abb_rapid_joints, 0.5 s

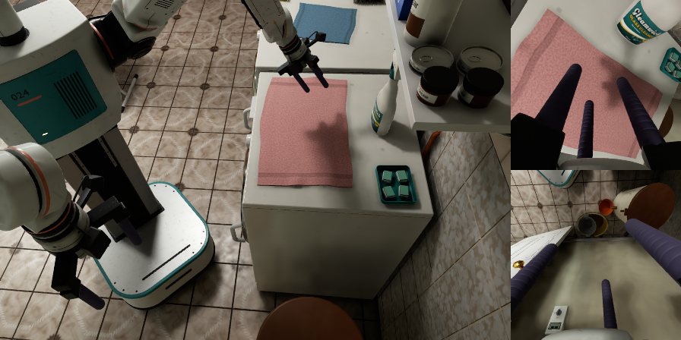R joints 138 26 56 91 101 100 -161, 591 -96 1212, 0 0 -100, 0 100 0, 116. L joints 140 17 -62 126 -75 42 -82, 343 692 978, 40 37 -84, 91 -7 40, 64. Torso joints 784. Camera 951 -16 1789, -48 33 -81, 64 77 -5
T_ROB_R: MoveAbsJ [137.6,25.9,56.0,91.3,101.1,99.6,-161.0], vmax, fine, tool0;
T_ROB_R: g_MoveTo 116.0;
T_ROB_L: MoveAbsJ [140.3,16.8,-62.4,126.1,-74.7,41.9,-81.8], vmax, fine, tool0;
T_ROB_L: g_MoveTo 64.0;
Set_torso [784.1];

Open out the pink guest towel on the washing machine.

T_ROB_R: MoveAbsJ [137.6,25.9,56.1,91.4,101.1,99.6,-160.8], vmax, fine, tool0;
T_ROB_L: MoveAbsJ [132.1,0.4,-54.4,129.0,-68.7,29.3,-78.9], vmax, fine, tool0;
